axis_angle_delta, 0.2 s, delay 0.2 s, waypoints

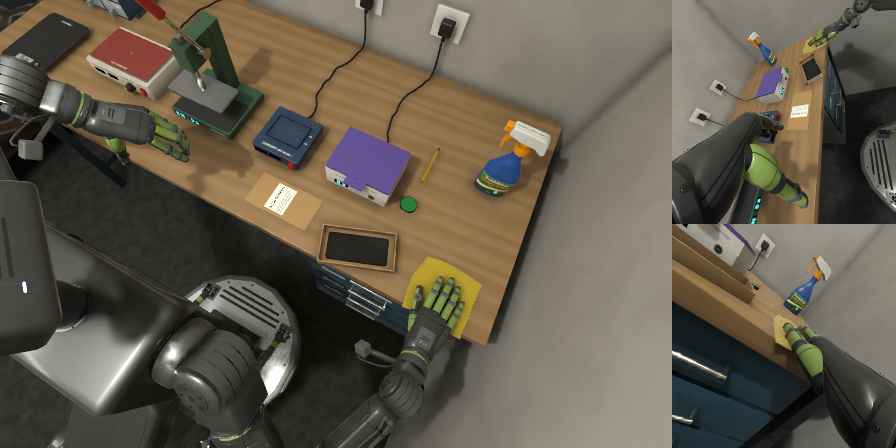R 332 -511 724, 46 -4 -89, 89 -7 46, 30, tips 56 104 74, 26 143 96, 4 153 102, -18 145 97, -40 122 86. L 301 128 970, 2 -1 -100, -57 82 -2, 96, tips 15 12 123, 21 -106 124, 4 -106 125, -13 -107 122, -28 -104 102. Camera 143 -374 1545, 33 18 -93, 48 -88 0

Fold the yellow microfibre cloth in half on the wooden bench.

right position: -1.5 0.6 -0.4; rotation: 0.21 0.89 0.40 1.2; gripper: 2.9; thumb: 0.0 0.0 0.0; index: 0.1 -0.1 0.2; middle: 0.1 -0.2 0.3; ring: 0.0 -0.1 0.0; little: 0.0 0.2 -0.3
left position: 0.0 -0.1 -0.1; rotation: 0.08 0.21 0.97 0.7
